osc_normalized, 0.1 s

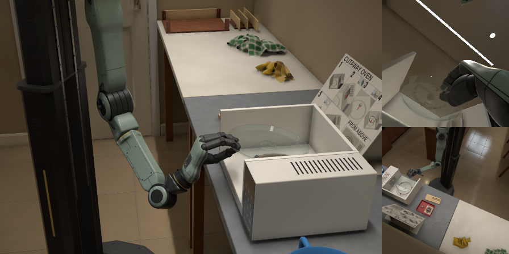R 506 -75 94, 90 42 10, -9 -3 100, 2, tips 20 47 148, 28 70 150, 6 67 149, -16 73 145. Base. Camera 756 -1355 821, -25 85 -45, 96 29 0

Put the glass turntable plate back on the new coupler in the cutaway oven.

[0.052, 0.010, -0.026, -0.002, 0.014, 0.005, 0.99, 0.000, 0.000, 0.000, 0.000, 0.000, 0.000, 0.000, 0.000, 0.000, 0.000, 0.000, 0.000, 0.000, 0.000, 0.000]
